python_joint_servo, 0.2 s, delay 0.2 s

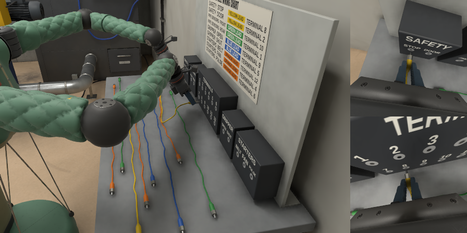R joints 88 21 -91 95 -123 77 -108, 882 81 57, 52 6 -85, 10 -99 0, 13. L joints 93 66 -96 109 -119 65 -123, 842 418 82, 57 6 -82, 10 -100 -1, 13. Torso joints 582. Base. Camera 716 -967 600, 7 86 -51, 100 -9 0
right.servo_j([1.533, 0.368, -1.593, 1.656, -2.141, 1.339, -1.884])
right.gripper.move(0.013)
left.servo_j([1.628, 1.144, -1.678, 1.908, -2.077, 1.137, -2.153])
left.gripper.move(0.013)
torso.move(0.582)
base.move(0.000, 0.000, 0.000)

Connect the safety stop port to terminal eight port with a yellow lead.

right.servo_j([1.533, 0.352, -1.592, 1.607, -2.132, 1.324, -1.915])
right.gripper.move(0.001)
left.servo_j([1.622, 1.122, -1.674, 1.863, -2.070, 1.125, -2.173])
left.gripper.move(0.000)
